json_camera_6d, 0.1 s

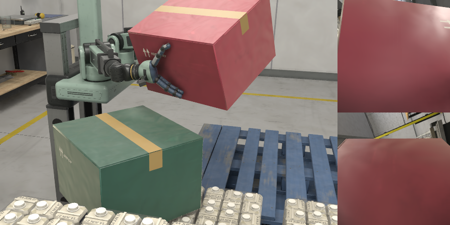R 33 -149 1446, 93 1 -38, 22 80 56, 126, tips 0 -101 126, 12 102 129, -12 102 129. L 291 -300 1663, 14 29 -95, -30 -90 -32, 126, tips 0 102 126, 12 -101 130, -12 -102 128. Camera 1627, 0 -94 -35
{"right": {"position": [0.033, -0.149, 1.446], "rotation": [-0.306, 0.602, -0.737, 0.218, 0.798, 0.562], "gripper": 0.126, "thumb": [0.000, -0.101, 0.126], "index": [0.012, 0.102, 0.129], "middle": [-0.012, 0.102, 0.129]}, "left": {"position": [0.291, -0.300, 1.663], "rotation": [0.943, -0.331, 0.036, -0.303, -0.898, -0.319], "gripper": 0.126, "thumb": [0.000, 0.102, 0.126], "index": [0.012, -0.101, 0.130], "middle": [-0.012, -0.102, 0.128]}}

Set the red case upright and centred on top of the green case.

{"right": {"position": [-0.019, -0.147, 1.415], "rotation": [-0.351, 0.541, -0.765, 0.179, 0.840, 0.512], "gripper": 0.126, "thumb": [0.000, -0.106, 0.121], "index": [0.012, 0.101, 0.129], "middle": [-0.012, 0.100, 0.130]}, "left": {"position": [0.225, -0.289, 1.601], "rotation": [0.956, -0.291, 0.030, -0.266, -0.907, -0.326], "gripper": 0.126, "thumb": [0.000, 0.102, 0.126], "index": [0.012, -0.103, 0.128], "middle": [-0.012, -0.099, 0.132]}}
